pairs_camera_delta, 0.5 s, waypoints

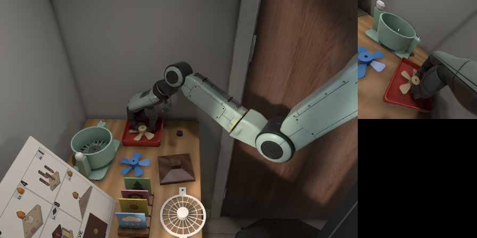R -132 29 958, -3 75 66, -98 -17 15, 13, tips 19 32 149, 21 77 150, 8 53 81, -13 50 72. Base. Camera 1426, 0 -76 -65

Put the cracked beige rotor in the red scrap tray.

position x=+0 y=+0 z=+0 grip=+7 thumb thumb_x=+0 thumb_y=-6 thumb_z=+0 index index_x=-1 index_y=+6 index_z=+0 middle middle_x=+0 middle_y=+0 middle_z=+0 ring ring_x=+0 ring_y=+0 ring_z=+0 | base forward=+0 left=+0 turn_left=+0.0
